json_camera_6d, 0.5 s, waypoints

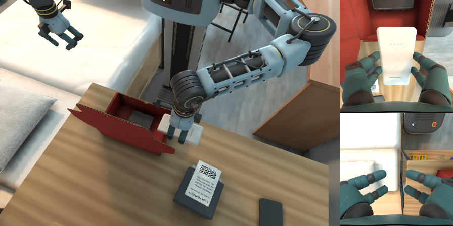R -371 -243 709, -5 45 89, 93 34 -12, 32, tips 19 -25 109, 19 24 109, -19 24 109, -19 -24 109. L 35 49 634, -3 46 89, 37 -82 43, 63, tips 19 39 131, 19 -40 131, -19 -39 131, -19 40 131. Base. Camera 699, 4 -46 -89
{"right": {"position": [-0.371, -0.243, 0.709], "rotation": [0.360, -0.825, 0.435, 0.932, 0.340, -0.125], "gripper": 0.032, "thumb": [0.019, -0.025, 0.109], "index": [0.019, 0.024, 0.109], "middle": [-0.019, 0.024, 0.109], "ring": [-0.019, -0.024, 0.109]}, "left": {"position": [0.035, 0.049, 0.634], "rotation": [-0.928, -0.343, 0.147, 0.372, -0.821, 0.433], "gripper": 0.063, "thumb": [0.019, 0.039, 0.131], "index": [0.019, -0.040, 0.131], "middle": [-0.019, -0.039, 0.131], "ring": [-0.019, 0.040, 0.131]}, "base": [0.000, 0.000, 0.000]}

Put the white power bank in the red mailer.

{"right": {"position": [-0.372, -0.243, 0.710], "rotation": [0.360, -0.825, 0.436, 0.932, 0.340, -0.126], "gripper": 0.032, "thumb": [0.019, -0.025, 0.109], "index": [0.019, 0.023, 0.108], "middle": [-0.019, 0.023, 0.108], "ring": [-0.019, -0.024, 0.109]}, "left": {"position": [-0.120, -0.001, 0.649], "rotation": [-0.938, -0.322, 0.129, 0.346, -0.831, 0.437], "gripper": 0.048, "thumb": [0.019, 0.029, 0.130], "index": [0.019, -0.023, 0.129], "middle": [-0.019, -0.023, 0.129], "ring": [-0.019, 0.023, 0.129]}, "base": [0.000, 0.000, 0.000]}
